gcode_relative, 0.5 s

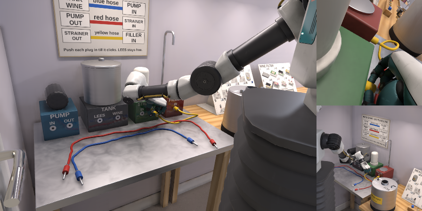R 482 -399 39, 2 -14 -99, -70 -70 9, 4, tips 16 33 106, 18 59 109, 6 45 63, -10 43 56, -22 42 51. Base. Camera 188 446 433, 30 -88 -35, -94 -34 6

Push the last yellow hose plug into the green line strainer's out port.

G91 G1 X3.3 Y-2.7 Z0.5 A0.3 B-0.5 C0.0 S0.0
